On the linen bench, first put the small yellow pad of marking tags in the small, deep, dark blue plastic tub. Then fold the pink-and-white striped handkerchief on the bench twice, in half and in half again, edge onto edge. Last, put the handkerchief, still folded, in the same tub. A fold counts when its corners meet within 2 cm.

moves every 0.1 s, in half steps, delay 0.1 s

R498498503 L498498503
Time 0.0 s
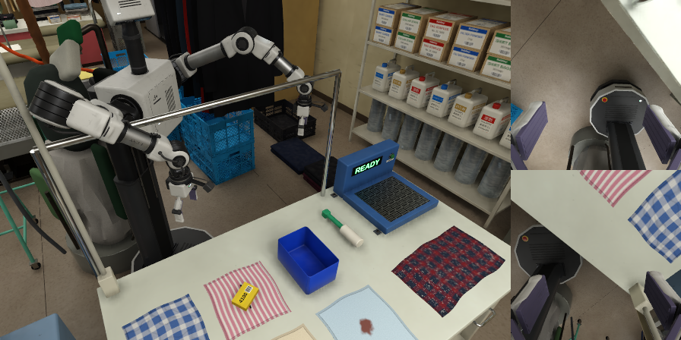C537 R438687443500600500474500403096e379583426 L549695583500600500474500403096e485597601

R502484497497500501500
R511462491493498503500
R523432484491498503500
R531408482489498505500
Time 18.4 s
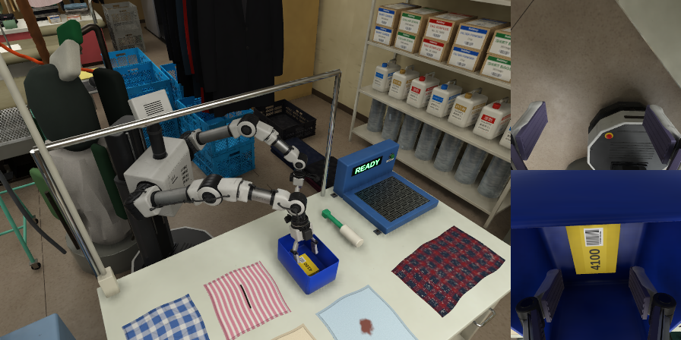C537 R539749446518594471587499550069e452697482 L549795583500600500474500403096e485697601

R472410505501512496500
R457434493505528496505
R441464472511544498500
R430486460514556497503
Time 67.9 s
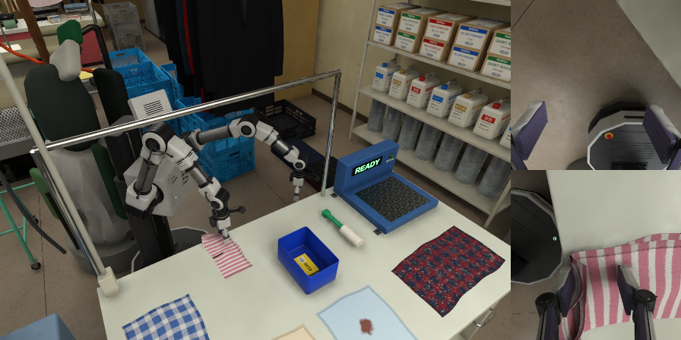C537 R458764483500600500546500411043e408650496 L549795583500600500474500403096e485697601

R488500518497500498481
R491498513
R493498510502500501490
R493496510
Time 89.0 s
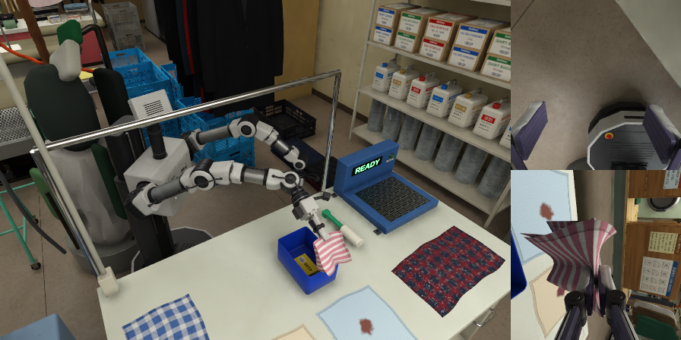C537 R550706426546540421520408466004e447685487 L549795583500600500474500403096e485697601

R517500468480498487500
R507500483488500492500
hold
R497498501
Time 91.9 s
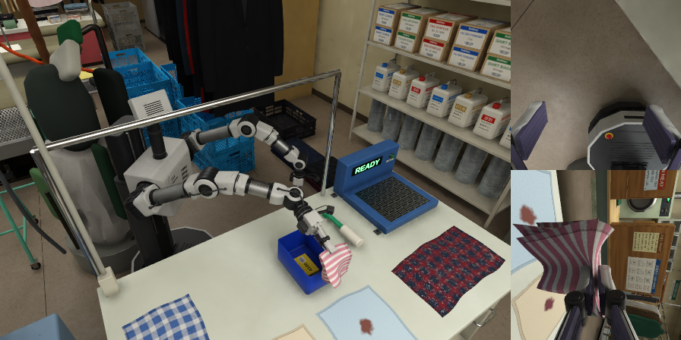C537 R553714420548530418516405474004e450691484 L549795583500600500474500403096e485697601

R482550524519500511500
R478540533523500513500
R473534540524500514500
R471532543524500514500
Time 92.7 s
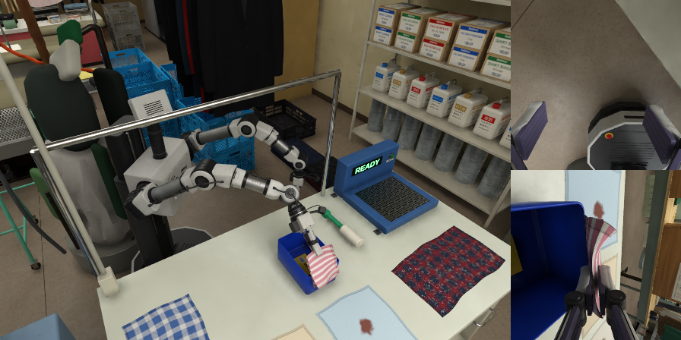C537 R546730433540561432531421447004e447685488 L549795583500600500474500403096e485697601

R482522527518500512500
R488512514512500508500
R494506506
hold
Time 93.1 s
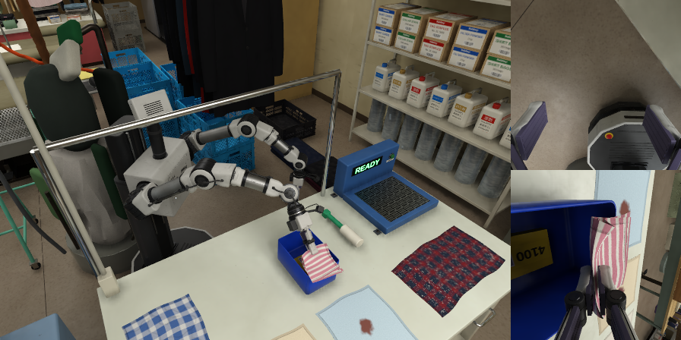C537 R543734438536571439536429439004e447684488 L549795583500600500474500403096e485697601

hold
hold
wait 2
R498496499
hold
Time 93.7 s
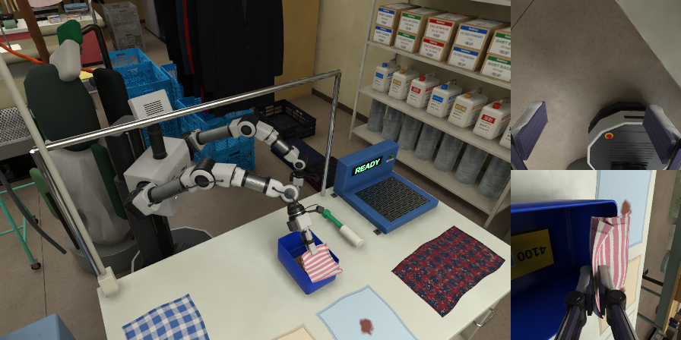C537 R543735438536571439536429439004e447684488 L549795583500600500474500403096e485697601

hold
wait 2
R496500502
R494502506503496502500
R494506508505492503500
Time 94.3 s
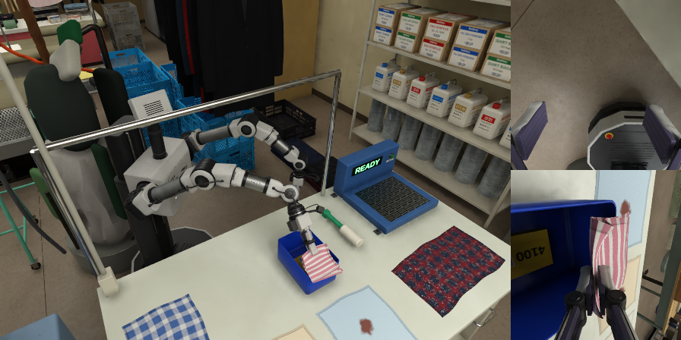C537 R543734438536571439536429439004e447684488 L549795583500600500474500403096e485697601

R493506510508490503500
R493506510508490503500
R494504506
hold
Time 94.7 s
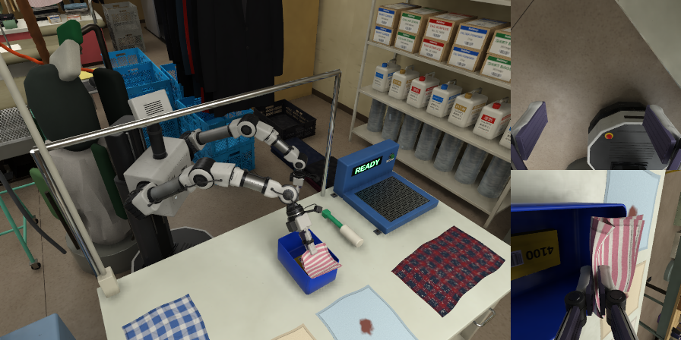C537 R543736439538574444541433439004e446683488 L549795583500600500474500403096e485697601

hold
hold
hold
hold
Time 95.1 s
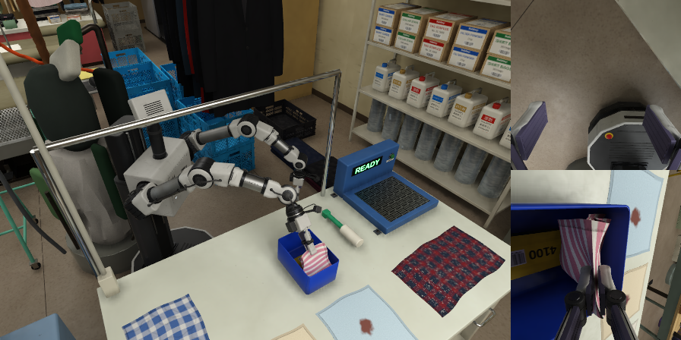C537 R543736439538575445542433438004e445682487 L549795583500600500474500403096e485697601

hold
hold
hold
hold
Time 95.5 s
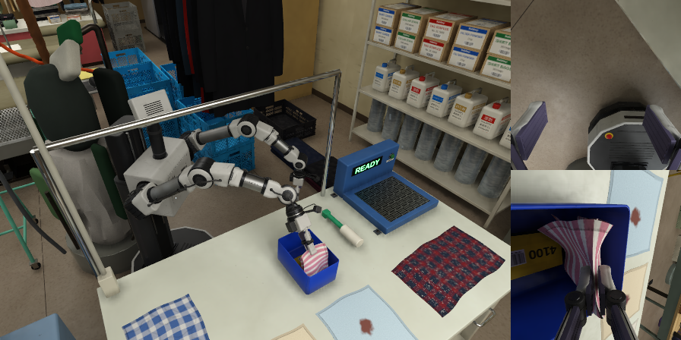C537 R543736439538575445542433438004e445682487 L549795583500600500474500403096e485697601

hold
hold
hold
hold
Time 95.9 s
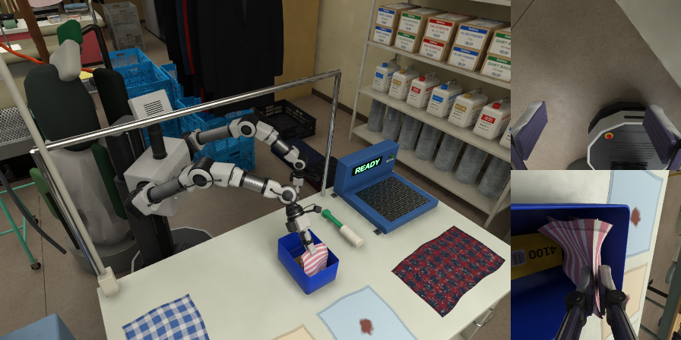C537 R543736439538575445542433438004e445682487 L549795583500600500474500403096e485697601

hold
hold
hold
hold
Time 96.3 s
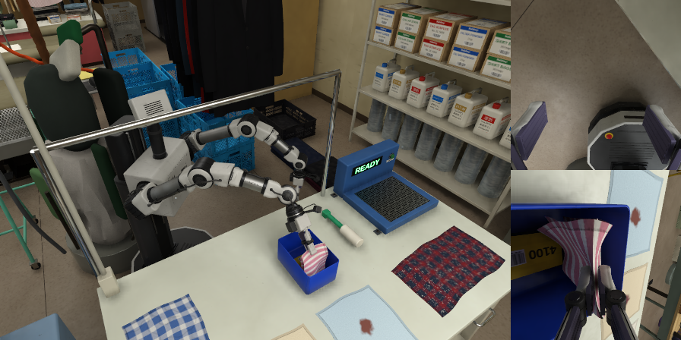C537 R543736439538575445542433438004e445682487 L549795583500600500474500403096e485697601

hold
hold
hold
hold
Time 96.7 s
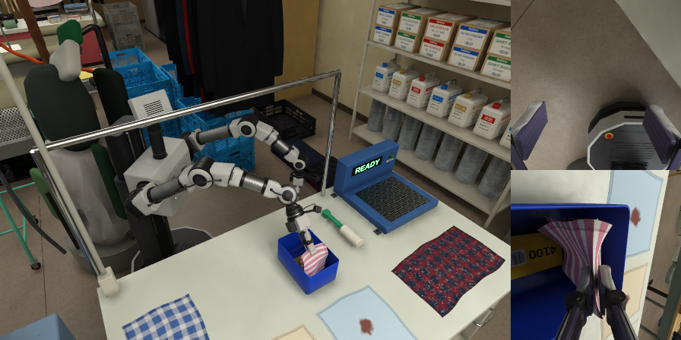C537 R543736439538575445542433438004e445682487 L549795583500600500474500403096e485697601

hold
hold
hold
hold
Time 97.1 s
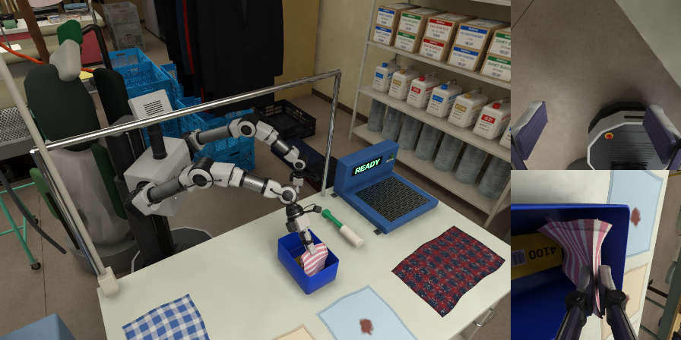C537 R543736439538575445542433438004e445682487 L549795583500600500474500403096e485697601

hold
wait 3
R496478502497500498500
R495458504495500497500
R494436506493500496500
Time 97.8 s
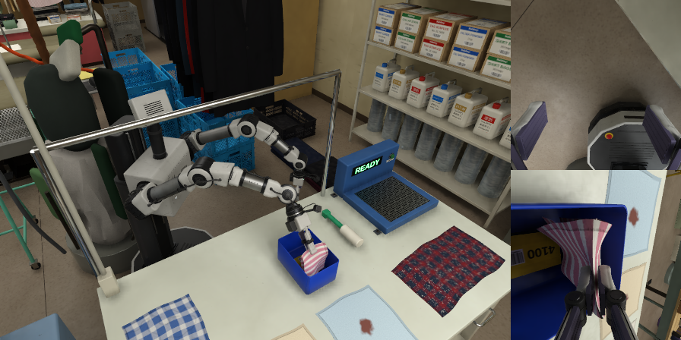C537 R543734439539573444541432439004e445682488 L549795583500600500474500403096e485697601

R495430504492500494500
R497420501488500492500
R498418499485500490500
R499416497480500487500
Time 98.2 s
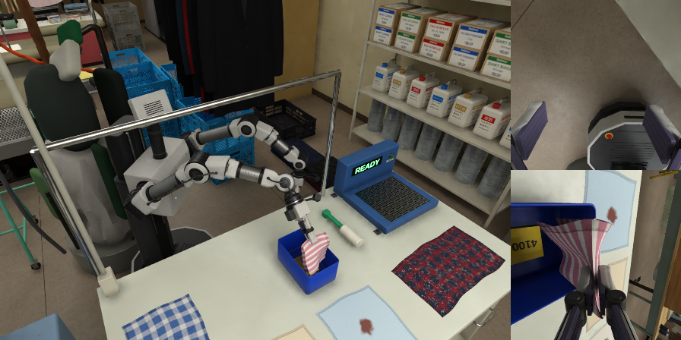C537 R542720440541568440539427444004e442678490 L549795583500600500474500403096e485697601

R503422492478500485500
R510440478477500484500
R517462463475500483500
R527484449473500482500
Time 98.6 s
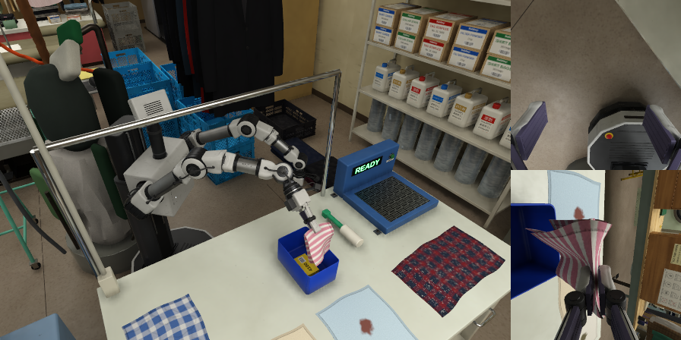C537 R544706437547555431531416455004e440675492 L549795583500600500474500403096e485697601

R532496442473500482500
R534502439473500479500
R531504439475500480500
R526504447477500484500
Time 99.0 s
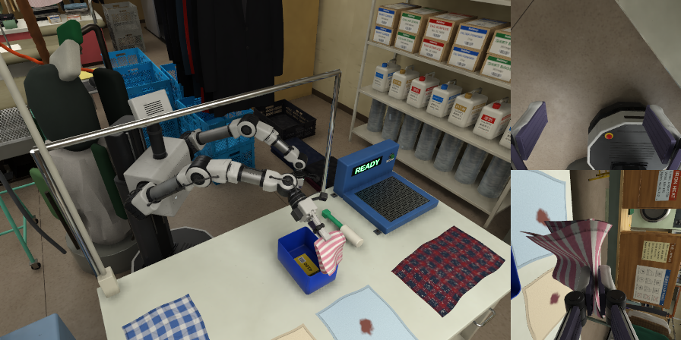C537 R550706426553536423520407470004e444680487 L549795583500600500474500403096e485697601

R519502462482500488500
R509500480
hold
hold
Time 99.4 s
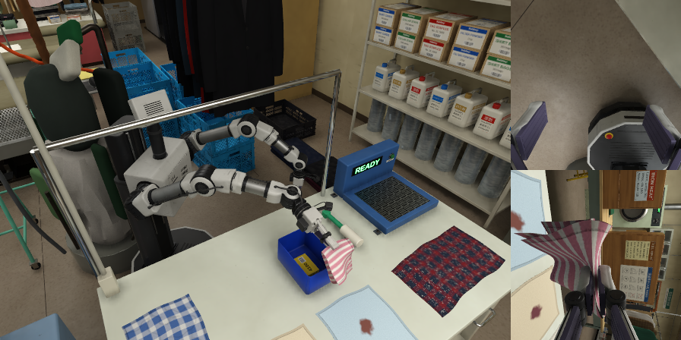C537 R554706419554525420514403479004e448687483 L549795583500600500474500403096e485697601

hold
hold
hold
R496498502498500499500
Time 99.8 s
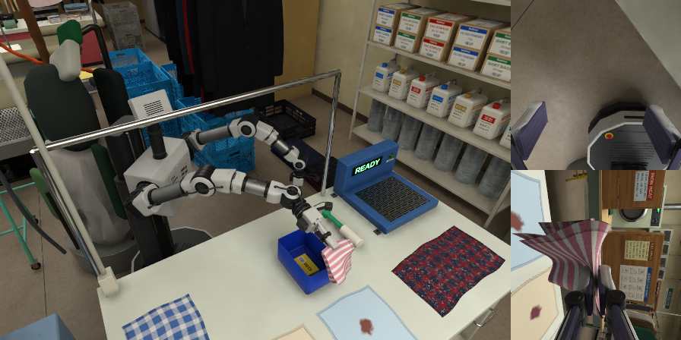C537 R554706419554525420514403479004e448688483 L549795583500600500474500403096e485697601

R496498502
hold
hold
hold
R495518504503500502500
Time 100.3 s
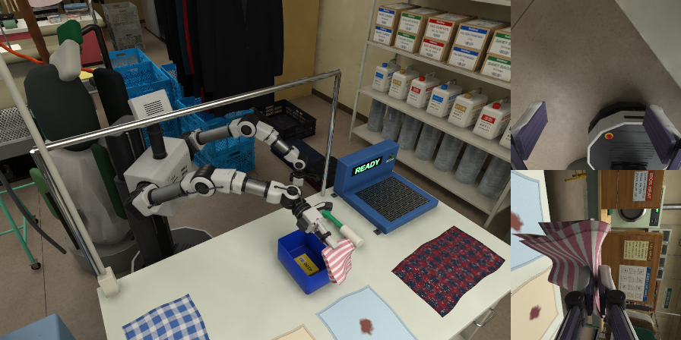C537 R554706419555524420514403480004e448687483 L549795583500600500474500403096e485697601

R493538507508500506500
R492554509512500508500
R489558512513500509500
R485558519515500510500
